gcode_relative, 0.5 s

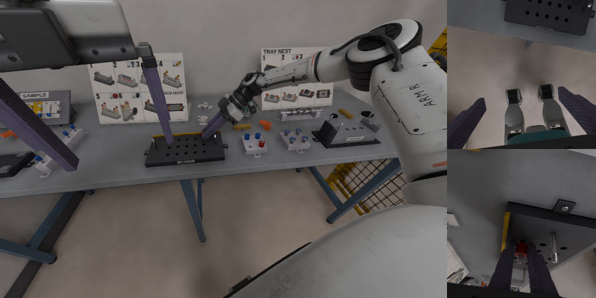R 610 -179 41, 17 69 -71, -97 25 0, 21. L 372 31 249, 0 0 -100, 0 -100 0, 128. Base. Head -26 43. Camera 145 -36 405, 66 -32 -68, -44 -90 0

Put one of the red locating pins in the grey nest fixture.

T1 G91 G1 X0.0 Y0.0 Z-5.8 A0.0 B0.0 C0.0 S0.0
